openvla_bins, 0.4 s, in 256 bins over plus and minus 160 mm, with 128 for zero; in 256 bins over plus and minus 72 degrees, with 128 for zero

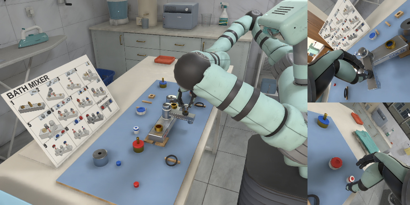R 257 -98 1141, 3 87 50, 9 -50 86, 54, tips 13 6 105, 20 72 105, 5 73 106. L 128 9 902, 2 89 46, 100 1 -6, 14, tips 13 -26 105, 20 -51 105, 6 -53 106. Base. Camera 587, -3 -87 -50

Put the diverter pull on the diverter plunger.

128 128 128 128 128 128 171 128 128 128 128 128 128 128 128 128 128 129 129 128 128 128 0 128 128 128 128 128 128 128 128 128 128 128 128
